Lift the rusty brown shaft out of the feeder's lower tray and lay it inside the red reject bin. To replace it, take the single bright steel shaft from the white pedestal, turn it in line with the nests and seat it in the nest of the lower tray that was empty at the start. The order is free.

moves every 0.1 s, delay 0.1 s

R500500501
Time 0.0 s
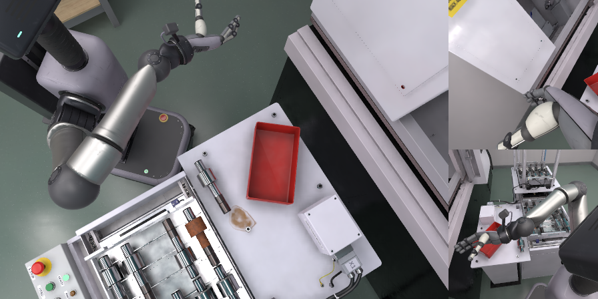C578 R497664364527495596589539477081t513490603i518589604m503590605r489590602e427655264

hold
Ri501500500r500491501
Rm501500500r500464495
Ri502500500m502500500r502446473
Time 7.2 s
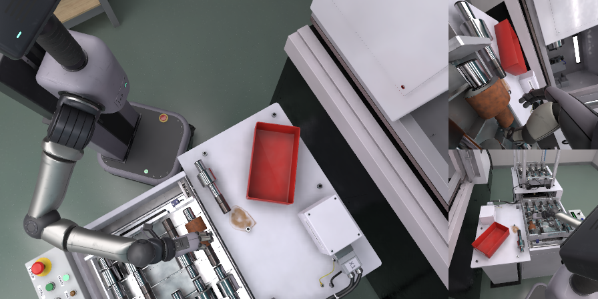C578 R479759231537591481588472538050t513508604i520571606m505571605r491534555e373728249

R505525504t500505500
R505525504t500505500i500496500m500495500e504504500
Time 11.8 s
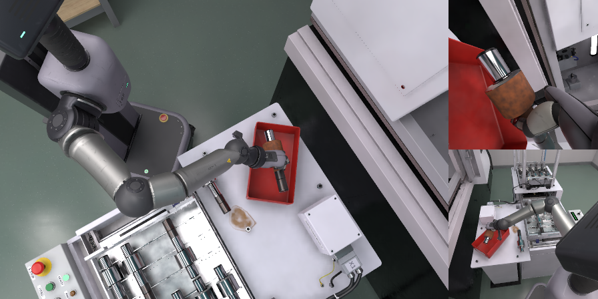C578 R542752289524594476597479516004t514528603i519546605m507544603r491537546e448683261

hold
R498491501
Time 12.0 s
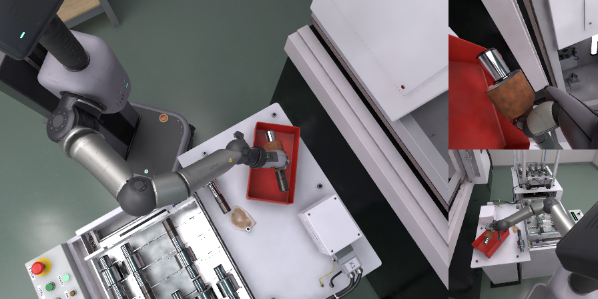C578 R542753288524594475597479515004t514528603i519546605m507544603r491537546e449684262

hold
R498492501502500500500
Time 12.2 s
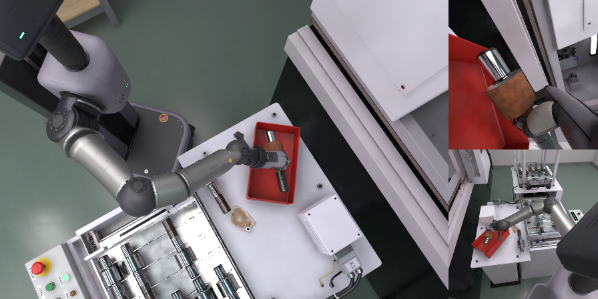C578 R542753288525594475596478515004t514528603i519546605m507544603r491537546e449684262

R498492501503500501500
R498497501
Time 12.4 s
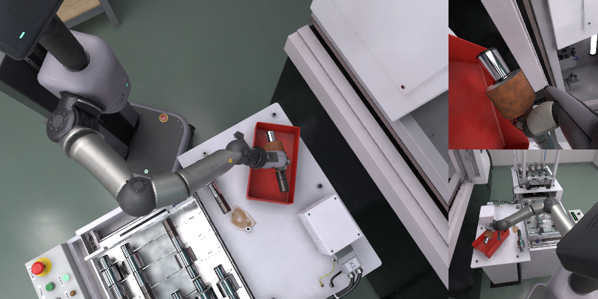C578 R542753288525594476596478515004t514528603i519546605m507544603r491537546e449684262

R497506502
R497518502
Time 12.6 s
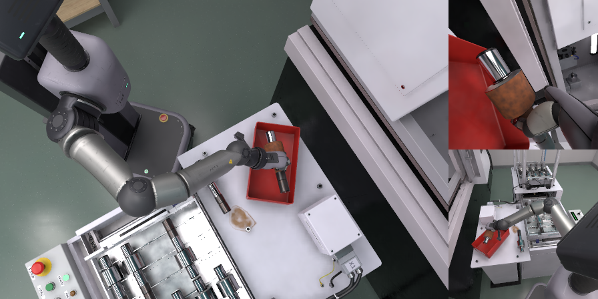C578 R542753288524594477597479515004t514528603i519546605m507544603r491537546e449684261

R497530502
R498532502
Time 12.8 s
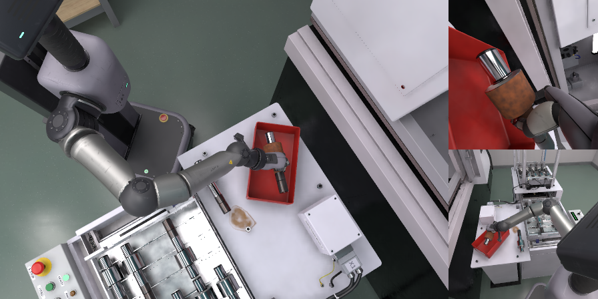C578 R542758288524594477597479515004t514528603i519546605m507544603r491537546e450686261

R497528503
R497519502
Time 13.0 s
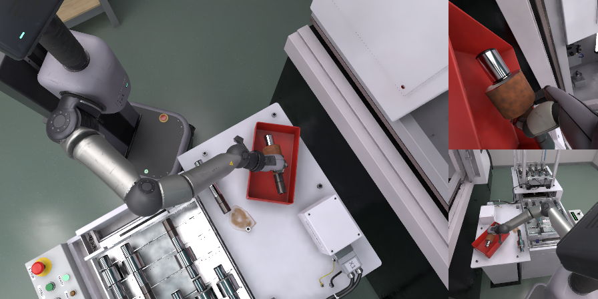C578 R542766288524594477597479515004t514528603i519546605m507544603r491537546e451691262

R497513502
R497510502
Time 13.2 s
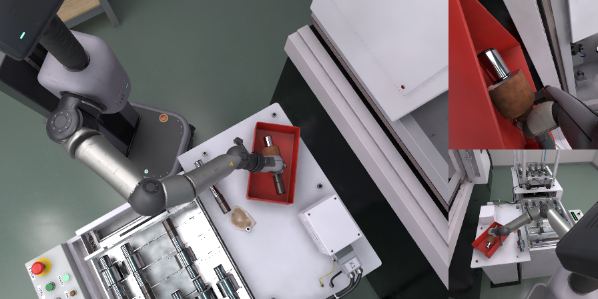C578 R542770288524594476597479515004t514528603i519546605m507544603r491537546e452694262

R498509502
R497509503
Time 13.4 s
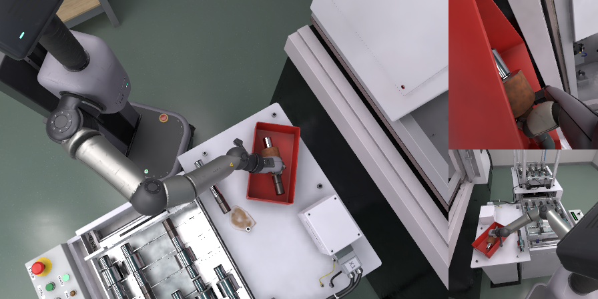C578 R542773288524594476597479515004t514528603i519546605m507544603r491537546e453697262

R497508502
R497505502
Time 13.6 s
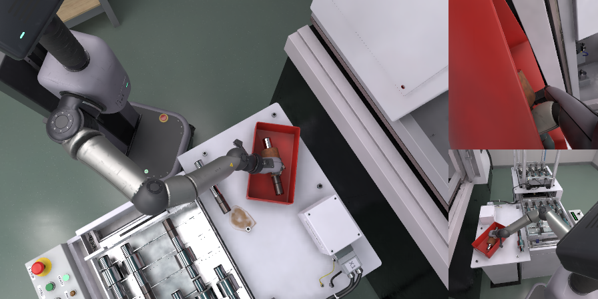C578 R542775288524594477597479515003t514529603i519546605m507544603r491537547e453699263

hold
hold
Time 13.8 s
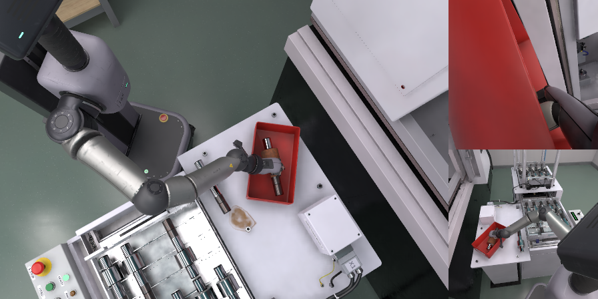C578 R542777288525594477597478514003t514530602i519546605m507544603r491537547e453700263

hold
R498504502499500500500t503525488i497485493m498492495
Rt501509497i499495498m499497498
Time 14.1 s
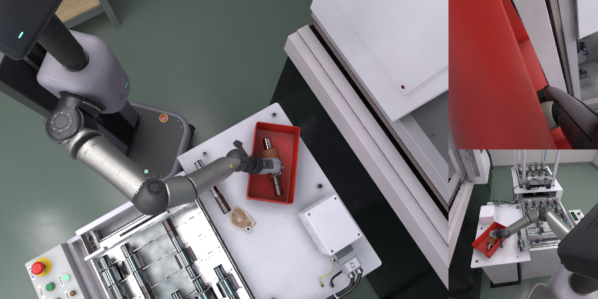C578 R542777288524594478597478514003t514530602i519546605m507544603r491537547e453700263

Rt500499500i500501500m500501500
Rt500498500i500502500m500502500
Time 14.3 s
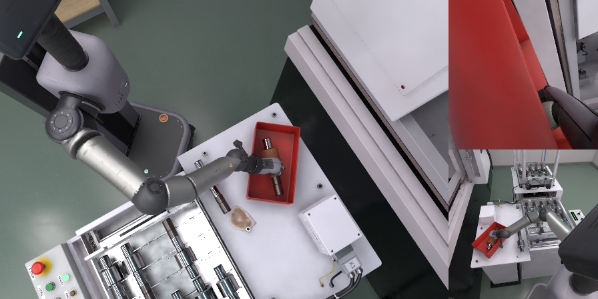C578 R542777288525594477596478514003t514529602i520546605m507544603r491537547e453701263

Rt500497500i500503500m501503500
R497503501t500496501i500503500m501504500
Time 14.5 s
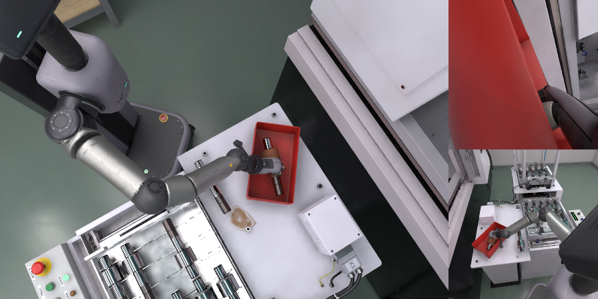C578 R543777288525594477596478514006t514528602i520548605m507546603r491536547e453701263

R497500501t500485502i500516500m501517501r500498503
R496497500t500472502i500525500m499524501r500499503
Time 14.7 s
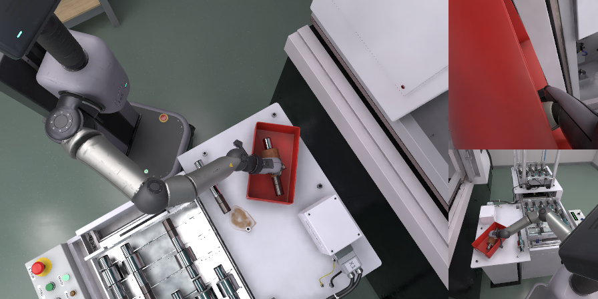C578 R543777288525594477596478514009t513527602i520550605m507548603r491536547e453701263

R496495499t500464500i499531498m500523501r501498508
R495494499t501466497i499518499m498516501r501499506
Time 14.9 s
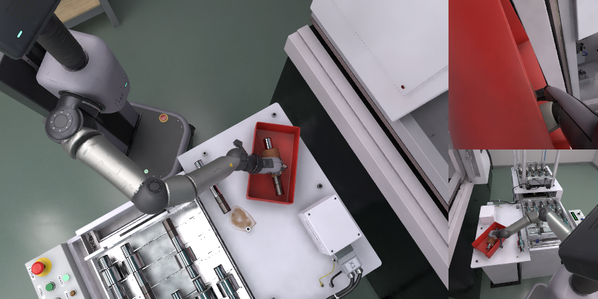C578 R542776288525594477596478515030t513518604i520562605m508561604r491535549e453700263

R496493499t501475495i500505500
R497488499t501492498
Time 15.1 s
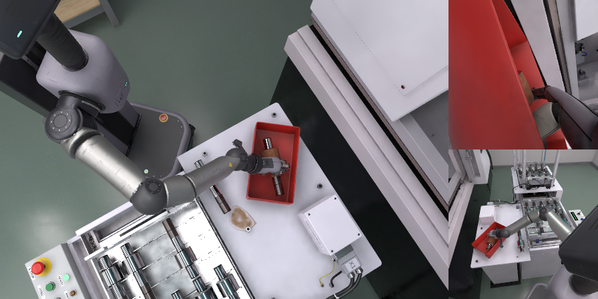C578 R542775288525594477596478515069t513495604i519579604m507573605r492534554e453699262

R497479500t499511502m499501500
R495468500t499516504
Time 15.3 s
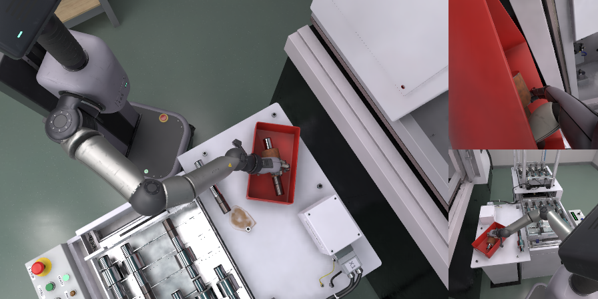C578 R541773288525594477597478514080t514485601i520578605m506576605r492534555e452698262

R494454501t499514502
R490445500
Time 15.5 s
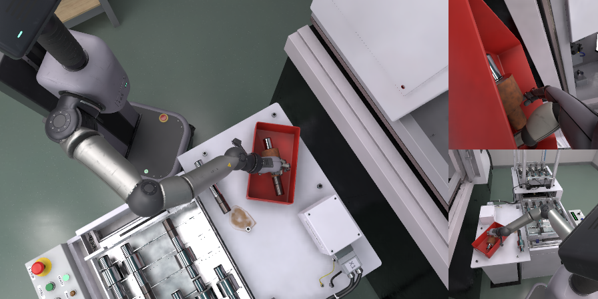C578 R541769288525594477597478514070t513495604i520577605m506576605r492534555e451695261

R477447495499498500500
R462457489498495501500t500501500
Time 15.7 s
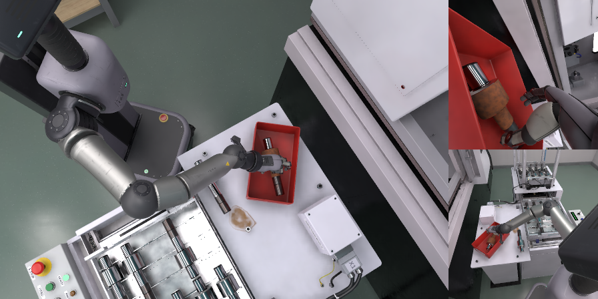C578 R540759287525594477597478514063t513501604i520577605m506576605r492534555e449688260

R448474483498493501500
R440488479497492501500
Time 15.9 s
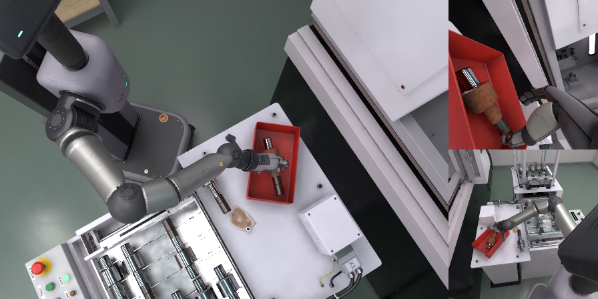C578 R534751286525594477596478517062t513502604i520577605m505576605r492534555e442682256

R436497478497491501500
R435500478497491502500
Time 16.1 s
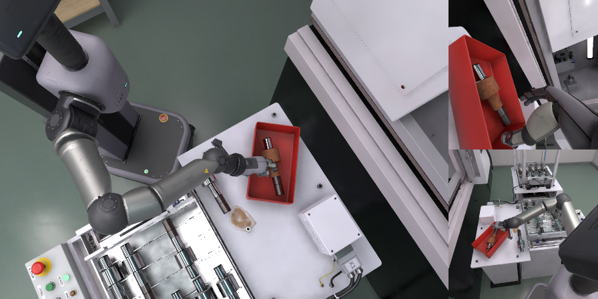C578 R524748282526594476595479522062t513502604i520577605m505576605r492534555e433680250

R435501478497491502500
R436503479497491502500
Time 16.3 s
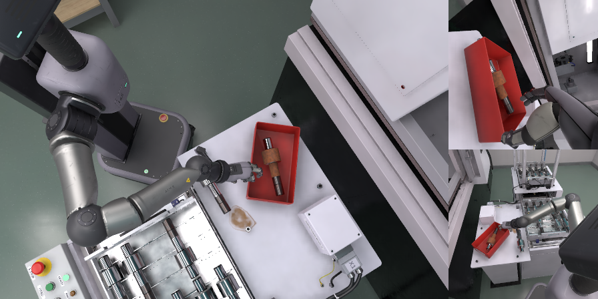C578 R513748278527593476594480527062t513502604i520577605m505576605r492534555e421681245

R444512482498491501500
R454521487499492501500
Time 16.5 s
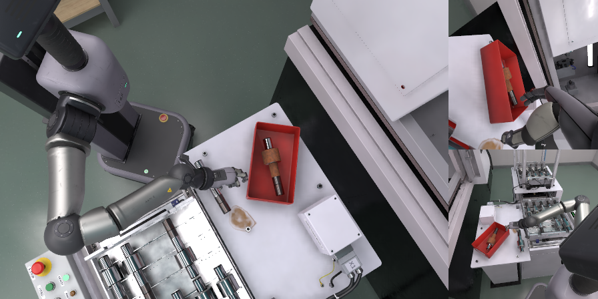C578 R502748274527593476593481533062t513502604i520577605m505576605r492534555e408685241

R471527493499495501500
R486526498
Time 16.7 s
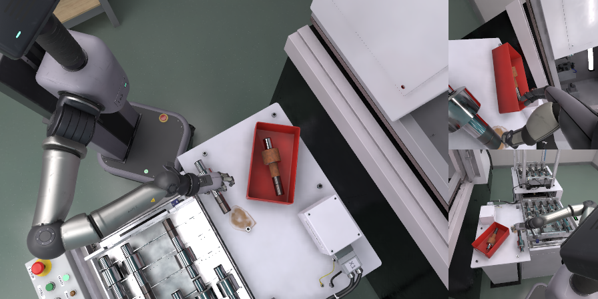C578 R493751272529593476591482537062t513502604i520577605m505576605r492534555e396693239

R496518500
R500510501
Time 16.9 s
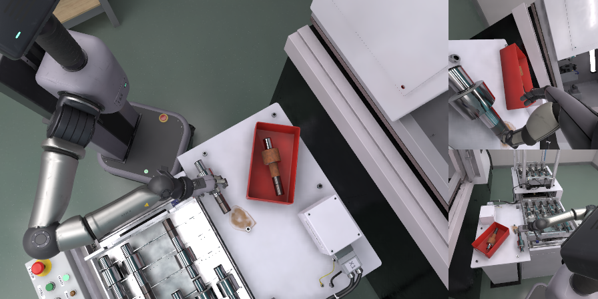C578 R489756271529593477590482539062t513502604i520577605m505576605r492534555e393697239

hold
R500501501
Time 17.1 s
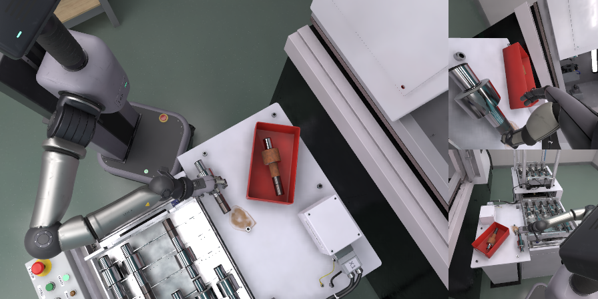C578 R489758271528593476590482539062t513502604i520577605m505576605r492534555e393697239

hold
hold
R501509501t500505500i500495500m500496500
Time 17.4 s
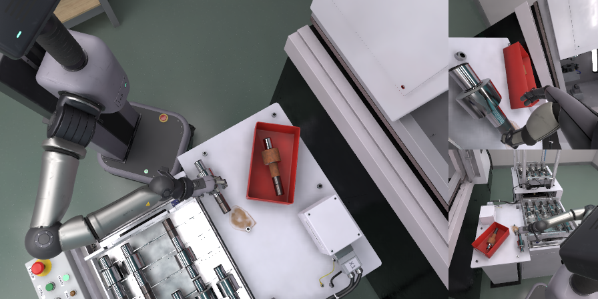C578 R489759271528593477590482539062t513502604i520577605m505576605r492534555e394697239

R502519502t500506500m500495500
R502529503i500495500m500495500
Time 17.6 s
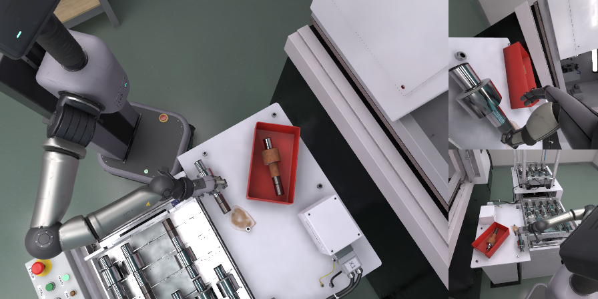C578 R489759271528593476590482539061t513503604i520576605m505576605r492534555e394697239

R503533504500499500500t500505500i500495500m500495500
R502531504t500505500i500495500m500495500
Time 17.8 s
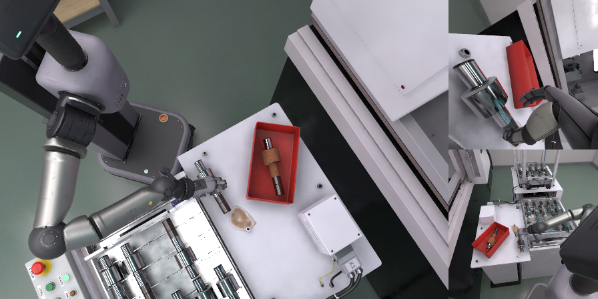C578 R489764271528593476590483539053t513507604i520572605m505572605r492534555e397696238

R502527503t500505500i500495500m500495500e513515500
R502522503t500505500i500495500m500495500
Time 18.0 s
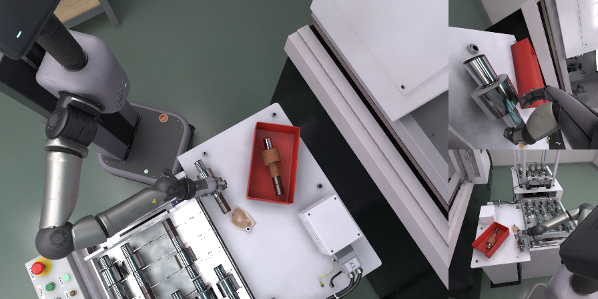C578 R490770272528593477590483540047t513509604i520569605m505569605r492534555e401697238

R502519502t500504500i500495500m500495500
R501512501t500504500i500495500m500495500e496519500
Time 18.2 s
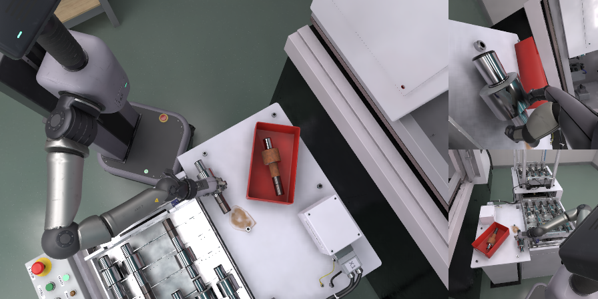C578 R490774272528593477590483540042t513512604i520567605m505566605r492534555e402700238

Rt500504500i500495500m500495500e497512501
R500501500t500504500i500495500m500495500
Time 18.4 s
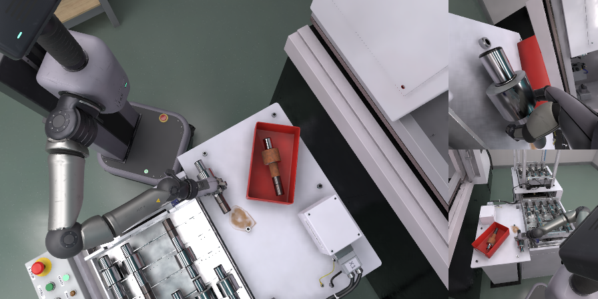C578 R491777273528593477590483540036t513514604i520563605m505563605r492534555e402704238

Ri500495500m500495500
Rt501504500i500495500m500495500
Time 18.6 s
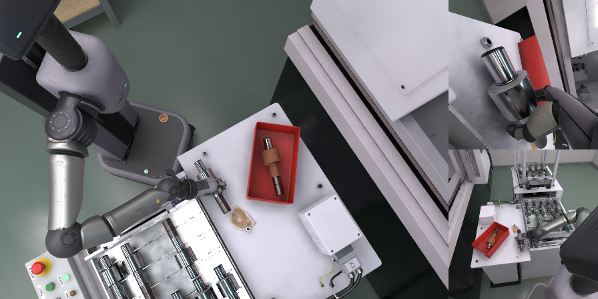C578 R490777273528593477590483540032t512516604i520560605m505560605r492534555e401705238

Rt501504500i500495500m500495500
Rt501504500i500495500m500495500
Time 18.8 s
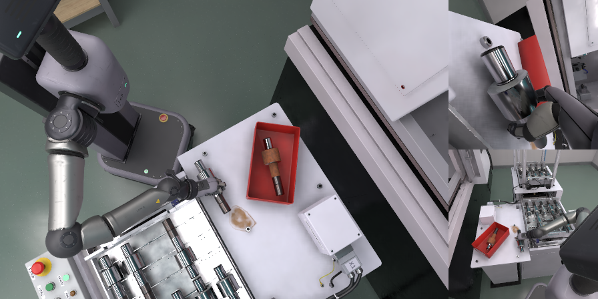C578 R491777272528593477590483540027t512518604i520557605m505557605r492534555e401705238

Rt501504500i500495500m500495500
Rt501504500i500495500m500494500
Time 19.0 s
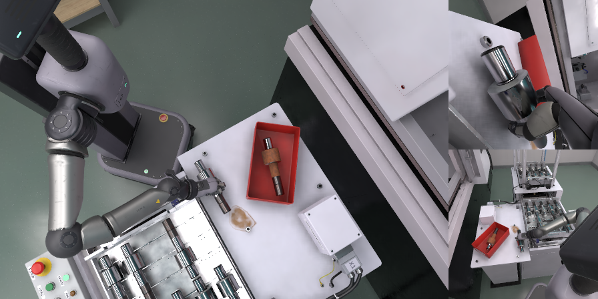C578 R491777272528593477590483540022t512520604i520554605m505554606r492534555e401705238

Rt501504500i500495500m500500499
Rt500504500i500495500m500501499
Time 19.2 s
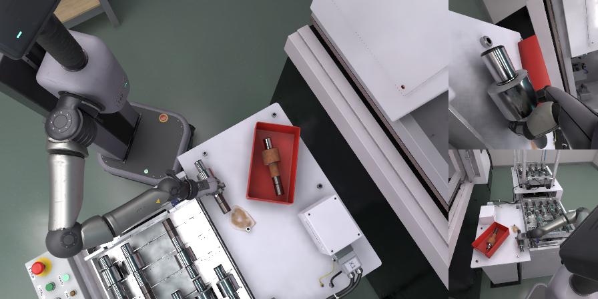C578 R491777272528593477590483540018t512522604i520552605m505552606r492534555e401705238

Rt500504500i500494500
R500500501t500504500i500500499
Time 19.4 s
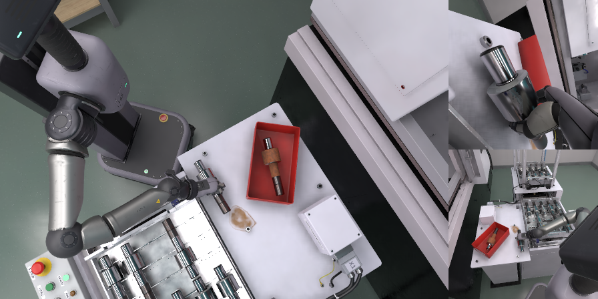C578 R491777272528593477590483540014t513524604i520549606m505552605r492534555e401705238

Rt501507498i499496498m500497499
Rt502521492i497489495m499490496r500500498
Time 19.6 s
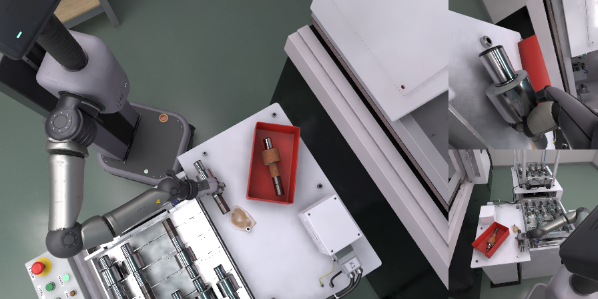C578 R491777272528593477590482540013t512525605i520548606m505553605r492534555e401705238

Rt505533483i496483492m499484492
Rt505534481i496482491m499484491r500500498
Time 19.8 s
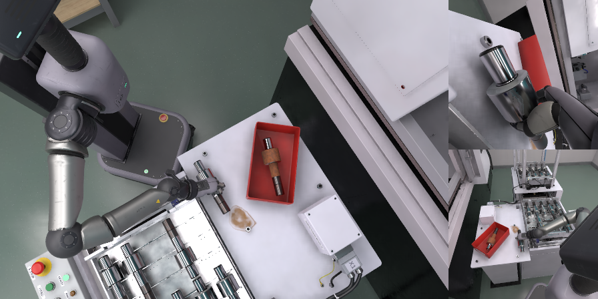C578 R491777272528593477590483540008t513528604i519546605m505551604r492534554e401705238

Rt503525488i497487494m499489494r500500498
Rt502520491i495492497m499493496r500500498
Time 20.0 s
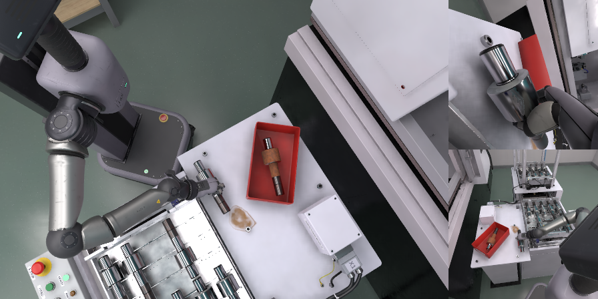C578 R491778272528593477590483540002t514531602i522543603m505547603r492535552e401705238

Rt502524488i495490496m500491495r500500498
Rt502522491i495492497m500493497
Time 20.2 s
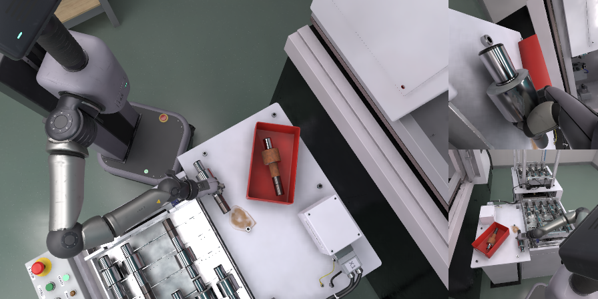C578 R491778272528593477590483540003t514530602i522543603m504547603r492535551e402705238

R500497501t503524489i497487494m500491495r500501498
R500496502t503527486i497485492m500490494
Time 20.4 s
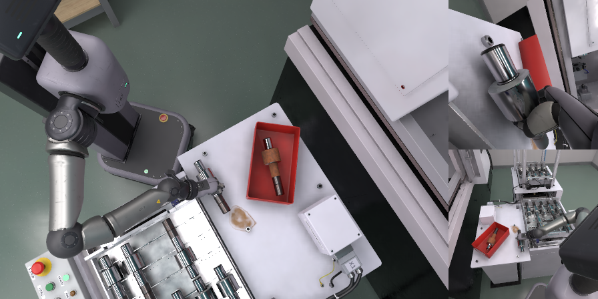C578 R491778272528593477590483540003t513530602i520545604m505547603r492536550e402705238

Rt503526487i496486493r500501498
Rt502527486m499490494
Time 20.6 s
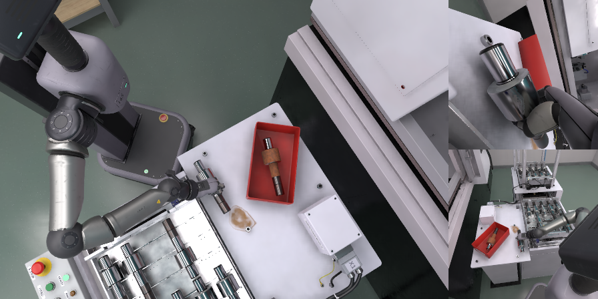C578 R491778272528593477590483540002t514531602i523544603m505547603r492537549e402705238

Rt504529484i497484492m498489493
Rm499490494r500499499
